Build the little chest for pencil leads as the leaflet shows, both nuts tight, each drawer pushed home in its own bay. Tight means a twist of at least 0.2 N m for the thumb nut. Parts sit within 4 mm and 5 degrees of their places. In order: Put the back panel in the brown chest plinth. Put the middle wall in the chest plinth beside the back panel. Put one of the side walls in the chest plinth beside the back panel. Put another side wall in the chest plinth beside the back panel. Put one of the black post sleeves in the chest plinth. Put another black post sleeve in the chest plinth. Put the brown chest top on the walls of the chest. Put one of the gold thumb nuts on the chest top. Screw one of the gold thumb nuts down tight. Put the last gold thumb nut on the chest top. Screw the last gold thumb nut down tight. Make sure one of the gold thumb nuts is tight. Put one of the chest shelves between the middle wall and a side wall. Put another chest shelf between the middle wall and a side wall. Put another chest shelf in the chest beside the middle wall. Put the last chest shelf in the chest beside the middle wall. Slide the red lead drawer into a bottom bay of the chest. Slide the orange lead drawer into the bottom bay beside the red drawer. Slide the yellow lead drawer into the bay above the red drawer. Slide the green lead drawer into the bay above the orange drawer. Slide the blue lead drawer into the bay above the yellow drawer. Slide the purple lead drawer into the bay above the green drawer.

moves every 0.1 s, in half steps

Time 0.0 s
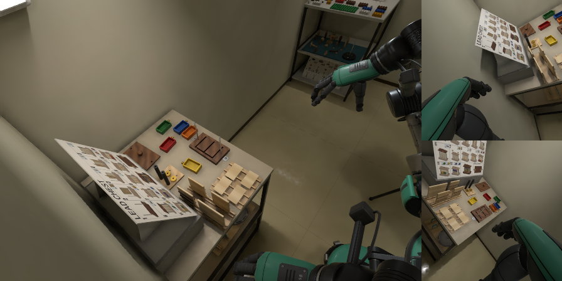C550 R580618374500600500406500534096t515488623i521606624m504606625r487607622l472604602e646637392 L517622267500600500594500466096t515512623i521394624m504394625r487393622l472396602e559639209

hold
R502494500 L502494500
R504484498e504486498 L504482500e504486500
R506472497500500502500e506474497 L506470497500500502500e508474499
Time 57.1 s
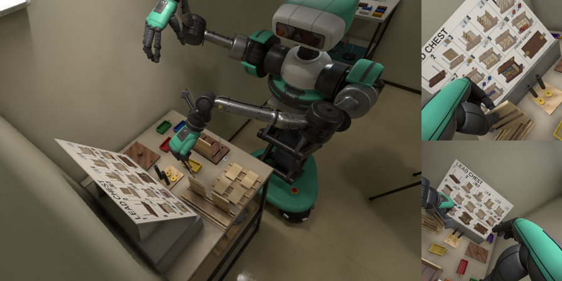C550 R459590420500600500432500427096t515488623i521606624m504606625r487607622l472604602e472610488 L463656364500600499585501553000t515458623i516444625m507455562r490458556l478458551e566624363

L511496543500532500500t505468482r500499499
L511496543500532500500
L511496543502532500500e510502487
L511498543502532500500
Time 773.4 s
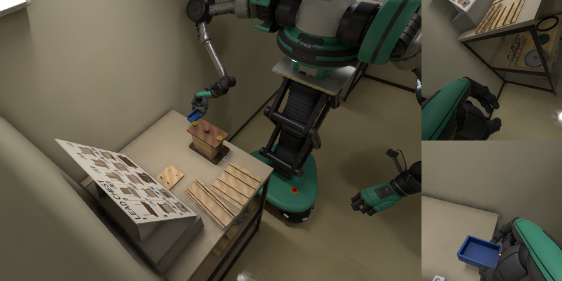C550 R468695456465586464428500570024t515520624i515573625m506545563r490542556l478541551e479605517 L615705334500600499598500518013t515467624i524439625m507439625r490460566l479461560e681643405

R554484494
R552488484498498500500
R551490476498496500500
R549490470500494502500e490514451
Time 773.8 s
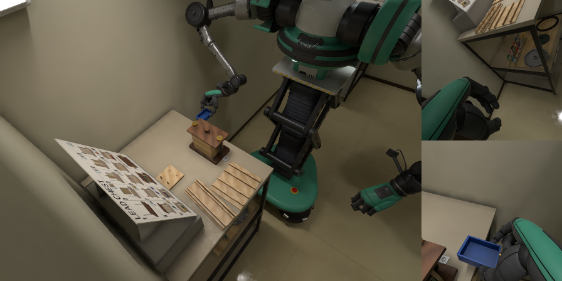C550 R479692452465586463427500568024t515520624i515573625m506545563r490542556l478541551e478607512 L615705334500600499598500518013t515467624i524439625m507439625r490460566l479461560e681643405

R548492466500494502500
R548492464498492500500
R550492464498492500500
R548492462500492500500
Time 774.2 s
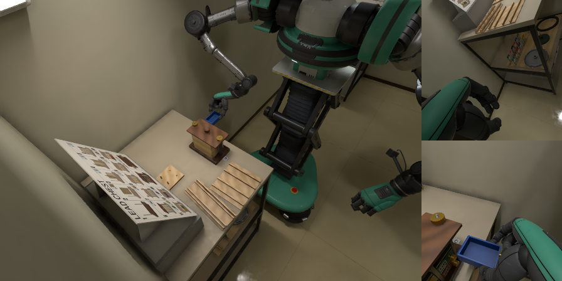C550 R490691444466585460423500564024t515520624i515573625m506545563r490542556l478541551e476611501 L615705334500600499598500518013t515467624i524439625m507439625r490460566l479461560e681643405

R546494460500492500500
R541496459500490500500
R535496458498490500500e503506439
R526496461498490500500e503492439
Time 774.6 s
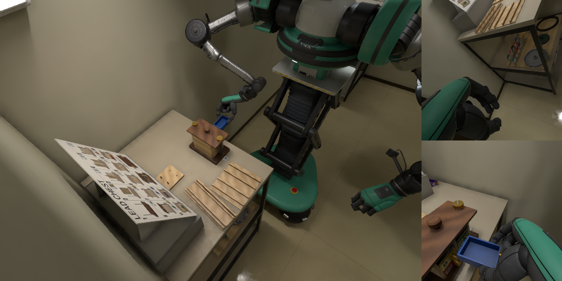C550 R499690435469585457419500559024t515520624i515573625m506545563r490542556l478541551e477614488 L615705334500600499598500518013t515467624i524439625m507439625r490460566l479461560e681643405

R516496468500492500500
R505496473
R496498480500498500500
R493498491
